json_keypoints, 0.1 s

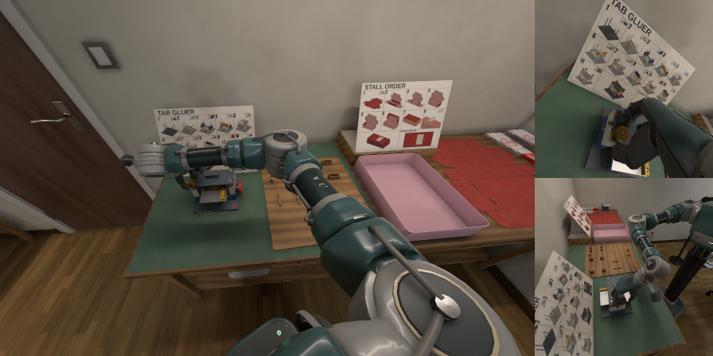R 641 -18 134, 2 1 -100, 80 -61 1, 43, tips 14 18 124, 24 76 125, 6 76 126, -10 40 62, -21 39 57. Base. Head -30 47. Camera 123 -42 621, 59 -34 -73, -50 -86 0
{"arm": {"points": [638.3, -18.6, 254.2, 615.5, 1.2, 133.9, 665.5, -36.8, 134.6], "thumb": [14.2, 18.3, 123.7], "index": [23.9, 76.3, 125.2], "middle": [6.2, 75.9, 125.6], "ring": [-9.8, 40.1, 61.6], "little": [-21.4, 39.3, 56.8]}, "base": [0.0, 0.0, 0.000], "head": [-0.527, 0.820]}

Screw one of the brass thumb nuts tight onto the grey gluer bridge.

{"arm": {"points": [638.3, -18.5, 254.5, 615.5, 1.3, 134.2, 665.5, -36.7, 134.8], "thumb": [15.0, 18.0, 124.8], "index": [24.2, 75.3, 125.2], "middle": [6.2, 75.5, 125.8], "ring": [-10.1, 40.0, 65.1], "little": [-21.4, 39.3, 58.8]}, "base": [0.0, 0.1, 0.001]}
